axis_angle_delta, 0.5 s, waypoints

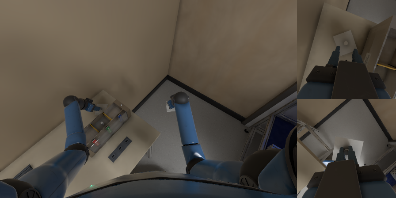R 548 -218 143, 42 -5 -91, 26 -95 18, 15. L 616 313 83, 36 -26 -90, -59 -81 0, 42. Base. Camera 101 -7 908, 55 -6 -83, -10 -99 0

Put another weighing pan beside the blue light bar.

right position: 0.0 0.0 0.0; gripper: 0.0
left position: 2.6 -1.5 -5.9; rotation: 0.40 -0.91 0.09 0.5
base: 0.0 0.0 0.0
